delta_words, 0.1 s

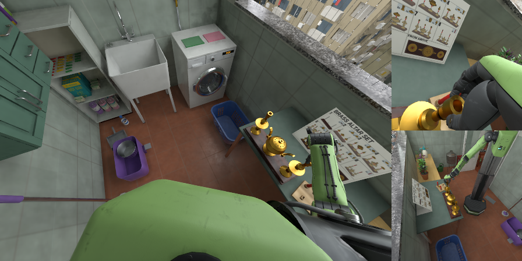R 604 677 177, -1 99 -13, 97 -2 -25, 23, tips 14 29 123, 23 68 125, 5 67 124, -10 40 62. Base. Camera 978, 0 88 48, 100 0 0

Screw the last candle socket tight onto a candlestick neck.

R right 0 tipaway 4 cw 20 tipright 1 close 15t507535484i498478493m500481492r500501497 B500500500
